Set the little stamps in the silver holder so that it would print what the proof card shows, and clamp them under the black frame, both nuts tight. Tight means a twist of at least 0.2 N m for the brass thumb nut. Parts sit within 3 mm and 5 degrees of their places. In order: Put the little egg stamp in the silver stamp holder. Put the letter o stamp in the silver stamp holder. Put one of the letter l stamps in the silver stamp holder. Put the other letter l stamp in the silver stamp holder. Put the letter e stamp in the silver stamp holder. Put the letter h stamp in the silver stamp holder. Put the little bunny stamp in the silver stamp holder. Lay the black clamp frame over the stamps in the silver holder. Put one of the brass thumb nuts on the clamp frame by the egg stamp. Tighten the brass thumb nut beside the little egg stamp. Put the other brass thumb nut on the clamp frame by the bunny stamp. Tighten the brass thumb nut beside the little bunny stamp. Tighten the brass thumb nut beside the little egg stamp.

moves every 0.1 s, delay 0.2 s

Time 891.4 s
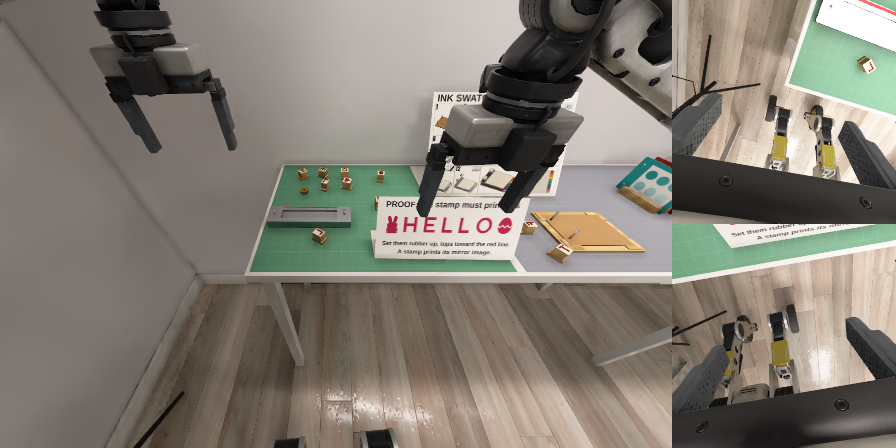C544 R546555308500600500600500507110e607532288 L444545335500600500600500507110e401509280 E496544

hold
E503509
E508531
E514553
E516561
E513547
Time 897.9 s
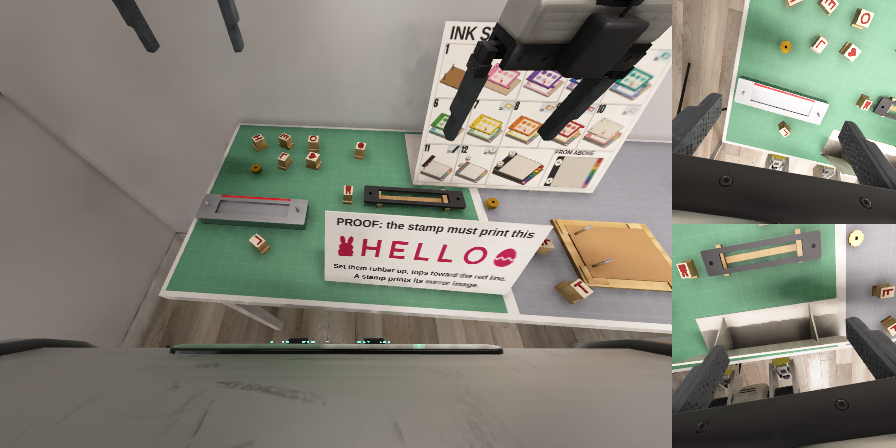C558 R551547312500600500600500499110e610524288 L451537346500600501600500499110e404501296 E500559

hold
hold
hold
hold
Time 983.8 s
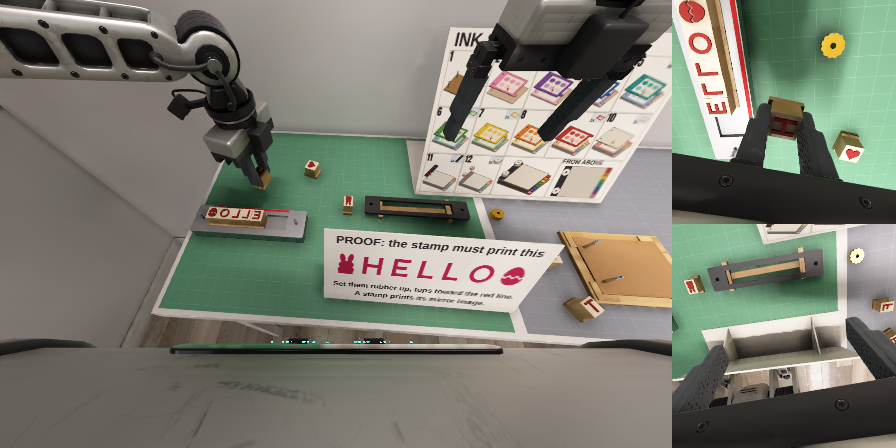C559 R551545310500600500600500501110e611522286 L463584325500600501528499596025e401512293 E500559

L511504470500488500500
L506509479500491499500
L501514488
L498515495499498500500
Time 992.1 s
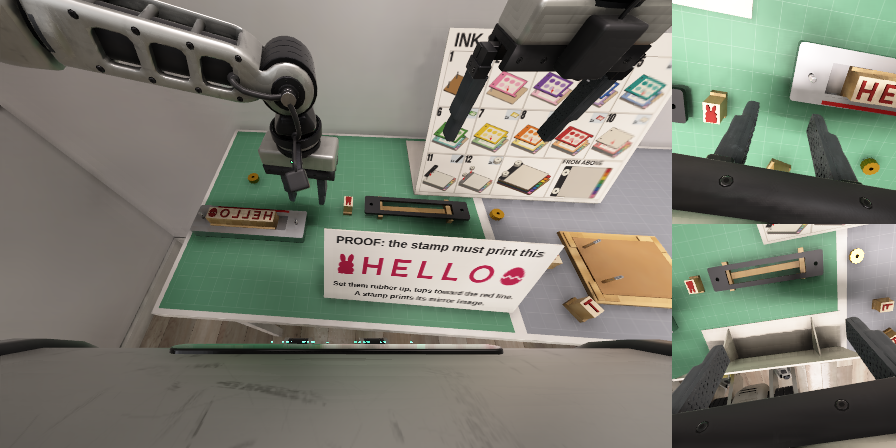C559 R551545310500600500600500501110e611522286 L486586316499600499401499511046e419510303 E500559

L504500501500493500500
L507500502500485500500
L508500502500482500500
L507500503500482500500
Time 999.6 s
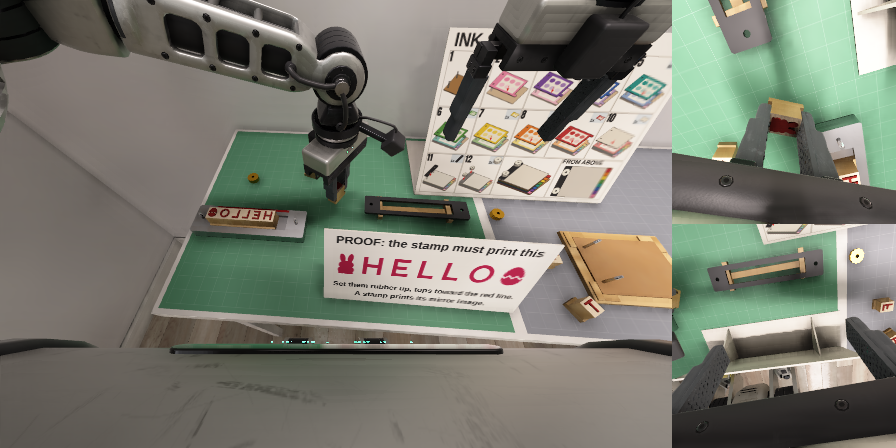C559 R551545310500600500600500501110e611521286 L500585319500600500438500422025e432509306 E500559

L495499498500517500500
L495499498500517500500
L495499498500517500500e495496498
L494499497500517500500e495496498
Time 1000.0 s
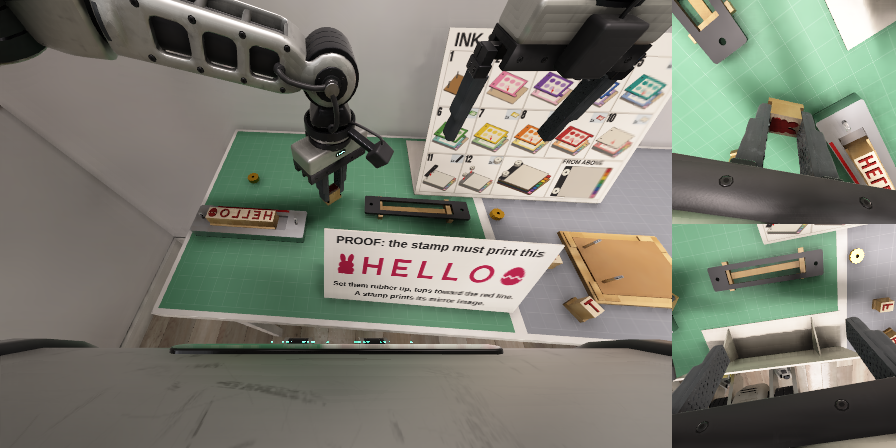C559 R551545310500600500600500501110e611521286 L498585318500600500419500441025e430509306 E500559

L494499497500518500500
L494500498500518500500
L494500498500517500500
L494499498500517500500
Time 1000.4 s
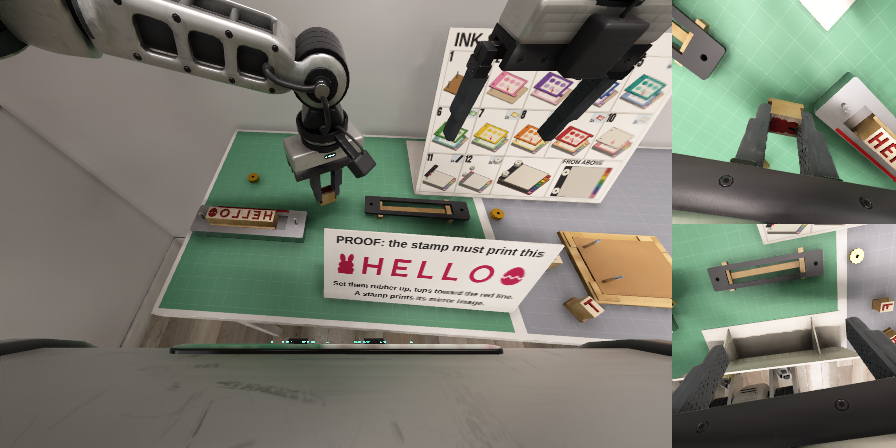C559 R551544310500600500600500501110e611521286 L495585317500600500406500465025e427509305 E500559

L495499498500518500500
L495500498500518500500
L495500498500517500500
L494500498500517500500
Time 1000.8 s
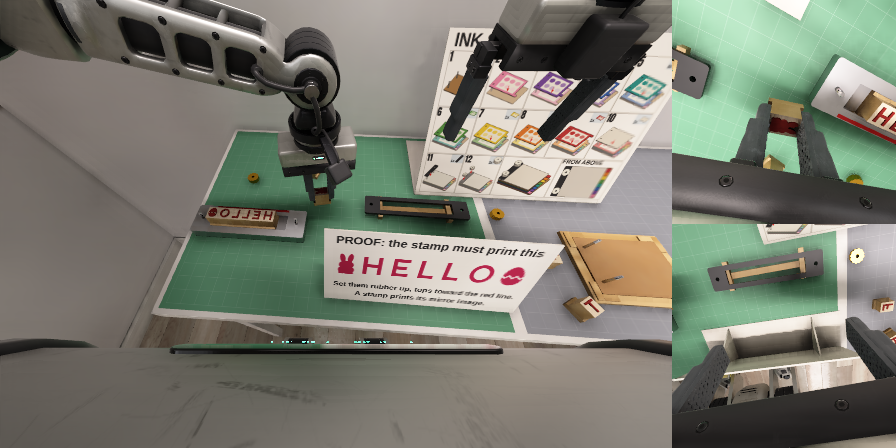C559 R551545310500600500600500501110e611522286 L493584316500600500400500490025e424509304 E500559

L495500498500516500500
L497500499500510500500
hold
hold
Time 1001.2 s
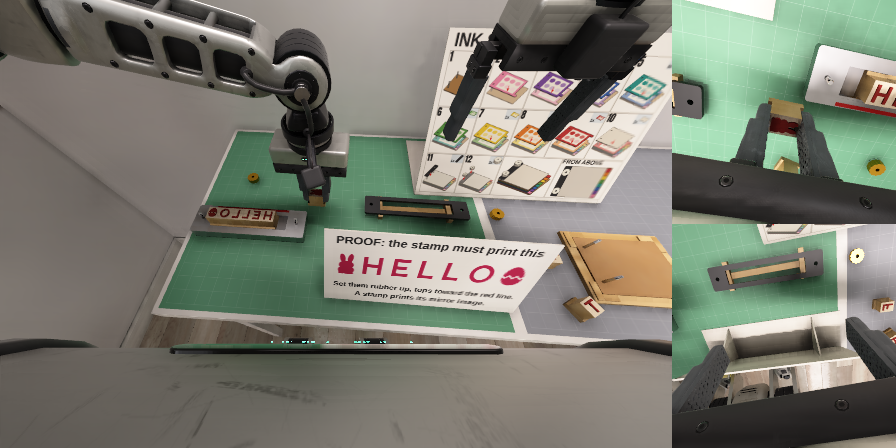C559 R551545310500600500600500501110e611522286 L491584316500600500401500512025e422510304 E500559

L497500499500507500500
L495500498500515500500
L494499497500518500500
L494499497500518500500
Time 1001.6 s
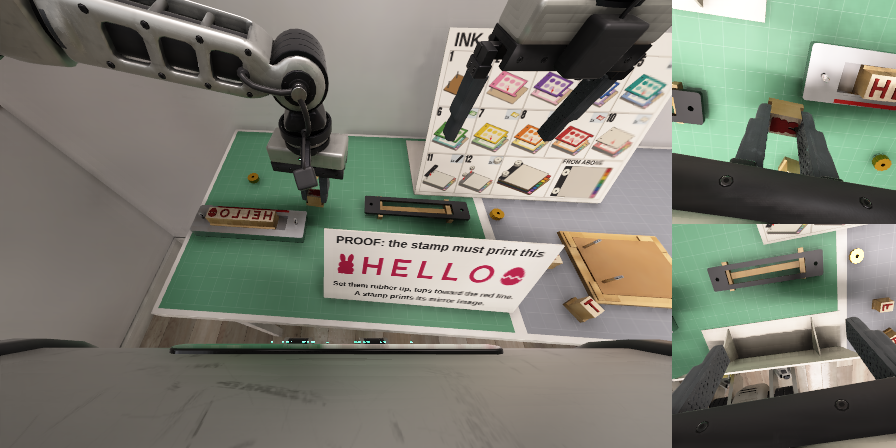C559 R551545310500600500600500501110e611522286 L489584315500600500403500523025e421510303 E500559

L494499498500518500500
L494500498500517500500
L495500498500517500500
L495500497500518500500
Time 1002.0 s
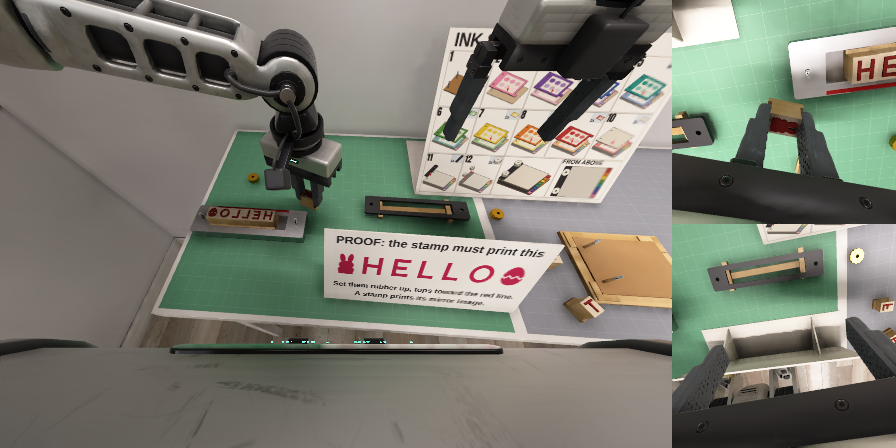C559 R551545310500600500600500501110e611522286 L487584314500600500412500548025e418510302 E500559

L495499497500518500500
L494499498500517500500
L494500498500517500500e495497497
L494500497500517500500
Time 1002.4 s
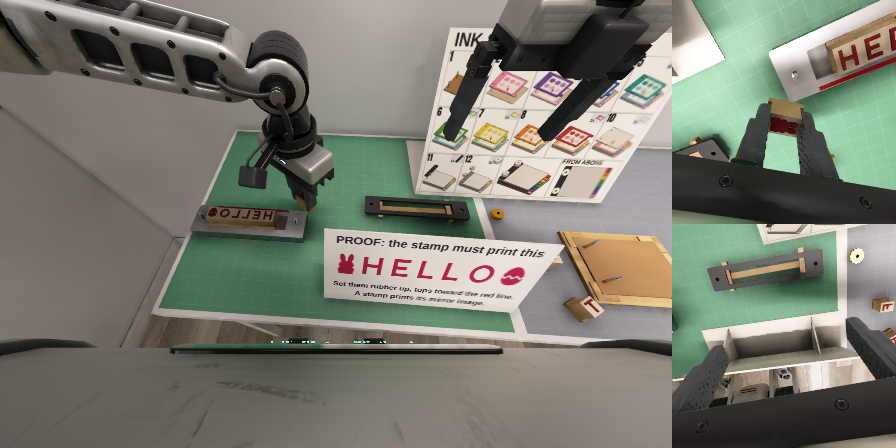C559 R551545310500600500600500501110e611522286 L485584313500600500428500569025e416511301 E500559

L495499498500518500500
L495499499500518500500
L494500498500517500500
L494500498500517500500
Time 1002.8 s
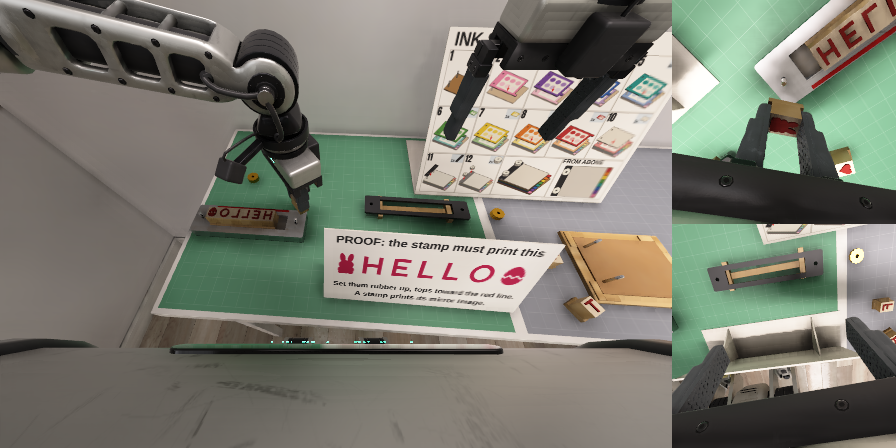C559 R551544310500600500600500501110e611521286 L482583313500600500449500586025e413510300 E500559

L495500498500518501500
L495500498500518501500
L495499498500517500500
L494500498500517500500
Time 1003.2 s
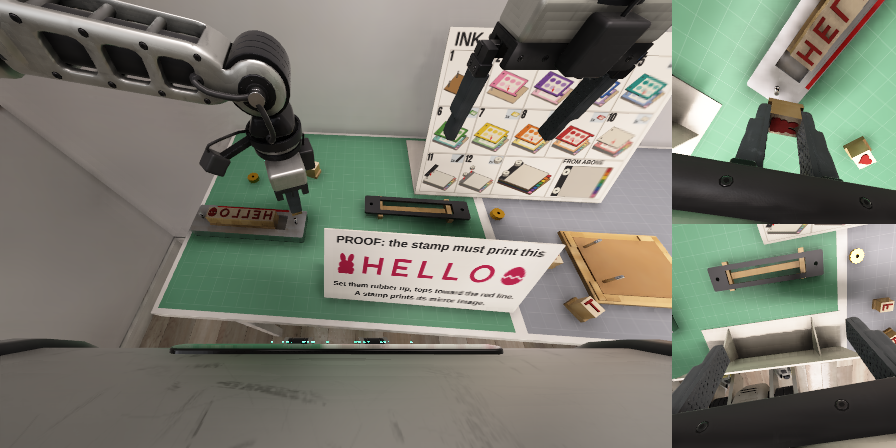C559 R551544310500600500600500501110e611521286 L480583312500600500473500596025e411511299 E500559

L491502497500517500500
L488505496500517500500
L489509496500513500500
L491512497500508500500
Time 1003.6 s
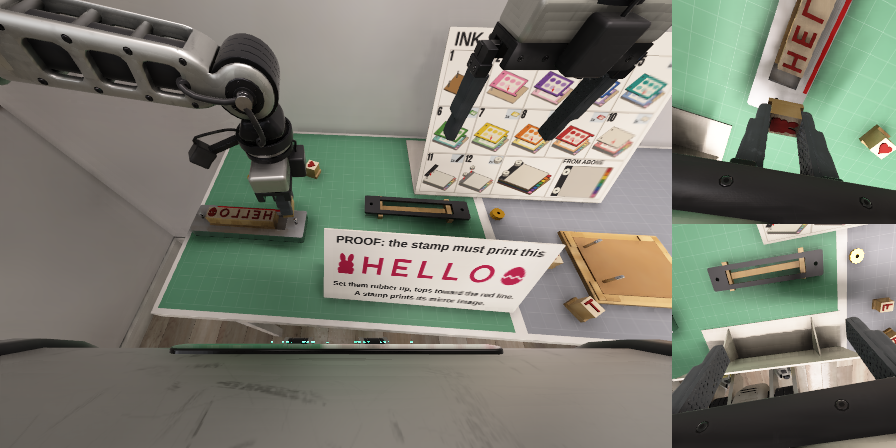C559 R551544310500600500600500501110e611521286 L476584310500600500499500600025e407512297 E500559

L494513499500504500500
L496513500e499504500
L497511500e499502500
L499508500
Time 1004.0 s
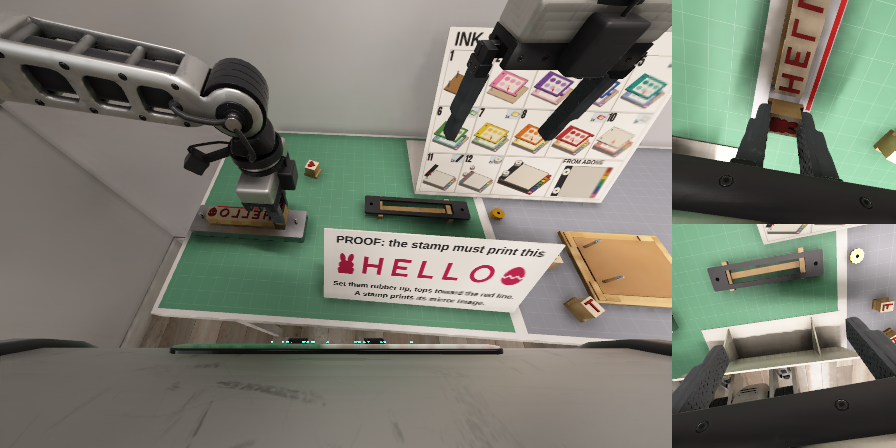C559 R551544310500600500600500501110e611521286 L473590310500600500506500600025e405515296 E500559

L499505500
L500503500
hold
L500500500
